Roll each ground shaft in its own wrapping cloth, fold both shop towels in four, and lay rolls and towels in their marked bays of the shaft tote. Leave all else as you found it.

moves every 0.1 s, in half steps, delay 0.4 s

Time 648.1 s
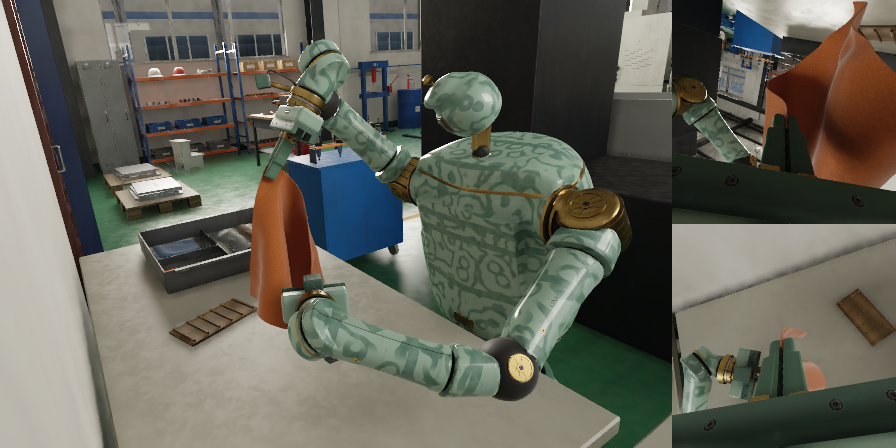C519 R467542443449582474453500589002e489515528 L482595444488514598401499488002e558609391

R497504499504500494500 L525488503494480483500
R497504499504498494500 L527488503493480481500
R497502499504498494500 L524488506493480481500
R497504499504500494500 L523490508494480483500
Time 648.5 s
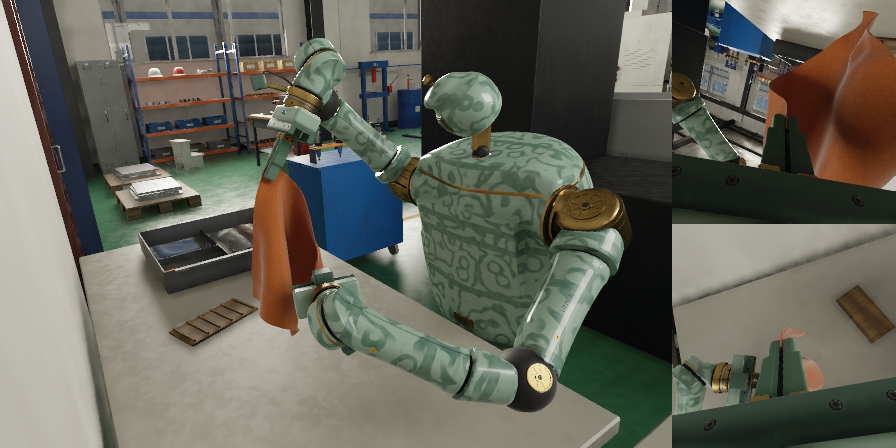C519 R466542443452584475453499588002e489515527 L485593445479519596403507478002e563611387

R497504499504500494500 L523490508494480483500
R497506499504498494500 L522488507493478481500
R496506501504498494500 L521488509491478482500
R496508501504500494500 L519488510492480484500
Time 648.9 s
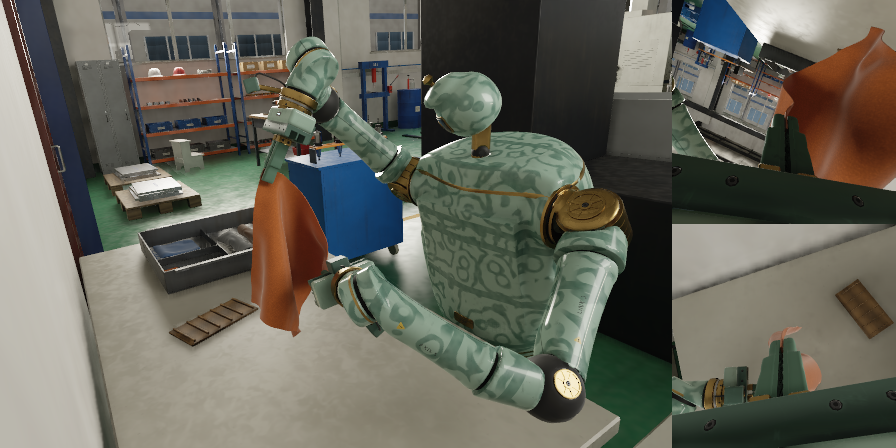C519 R466543442456587478452499588002e489516525 L490591445468527591409518463002e570610381

R497508499504500494500 L519488510494480483500
R497508499506498493500 L520488507493480481500
R497508499506498493500 L520486507493480481500
R497508499504500494500 L518488508491480482500
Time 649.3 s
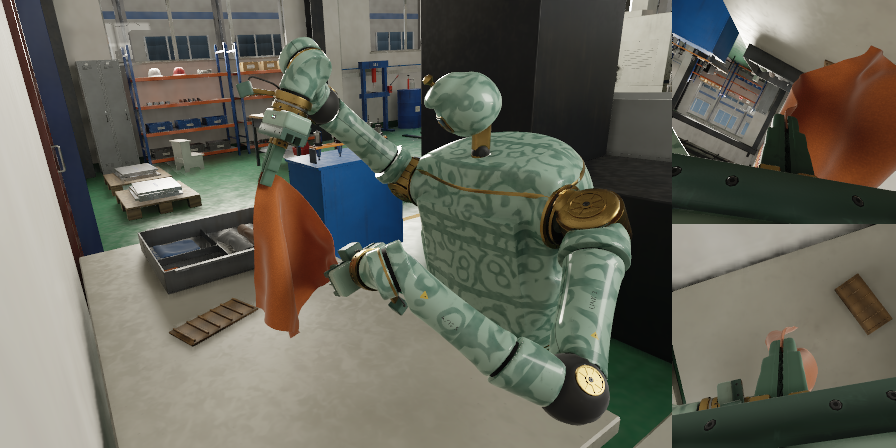C519 R465545442460590480452498587002e489516523 L495589447458537583419526448002e574606375

R497508499504500494500 L519488510491480482500
R498508501504498494500 L517486511493478481500
R498510501504498494500 L516486513493478481500
R496510500504498494500 L515488516493480481500
